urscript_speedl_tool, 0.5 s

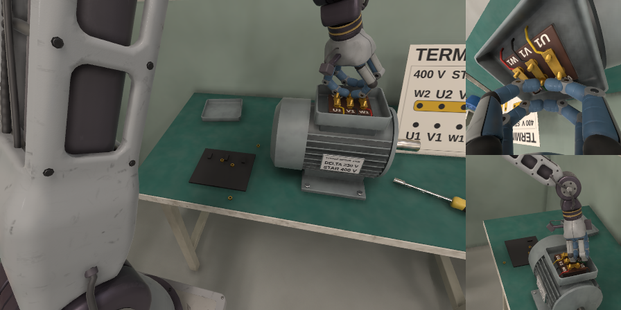R 265 304 526, 37 92 7, -66 21 72, 5, tips 18 -11 130, 18 10 131, -18 6 130, -18 -7 131. Base. Camera 535, -5 68 73, 100 7 0

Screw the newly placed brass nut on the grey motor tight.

speedl(in_tool([0.000, 0.000, 0.000, 0.00, 0.00, 0.00]), a=5)
rq_move(255)
set_thumb([0.001, 0.017, -0.010])
set_index([0.000, -0.023, -0.016])
set_middle([0.000, -0.022, -0.015])
set_ring([0.000, 0.022, -0.015])
set_base([0.000, 0.000, 0.000])
